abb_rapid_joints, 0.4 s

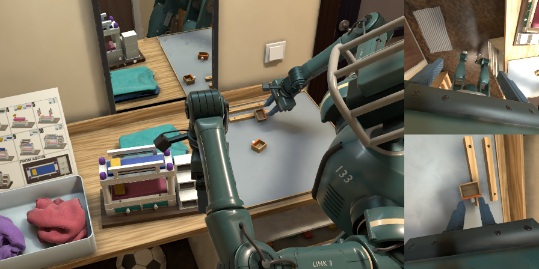R joints 51 113 -101 102 -118 17 -12, 238 -657 67, 39 -29 -87, 38 -81 44, 28. L joints 111 27 -73 94 -68 114 -105, 406 95 435, 0 0 -100, 0 -100 0, 110. Torso joints 414. Base. Camera 337 821 1205, 8 -75 -65, -100 -9 -1
T_ROB_R: MoveAbsJ [51.0,112.8,-100.5,102.0,-118.2,17.2,-11.5], vmax, fine, tool0;
T_ROB_R: g_MoveTo 28.0;
T_ROB_L: MoveAbsJ [110.6,26.8,-72.9,93.8,-68.1,113.8,-105.5], vmax, fine, tool0;
T_ROB_L: g_MoveTo 110.0;
Set_torso [414.0];
Set_base [0.0,0.0,0.0];

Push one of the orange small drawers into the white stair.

T_ROB_R: MoveAbsJ [51.2,108.9,-103.5,96.9,-118.9,14.1,-10.5], vmax, fine, tool0;
T_ROB_L: MoveAbsJ [110.6,26.9,-72.9,93.8,-68.1,113.8,-105.5], vmax, fine, tool0;
Set_base [0.0,0.1,0.0];
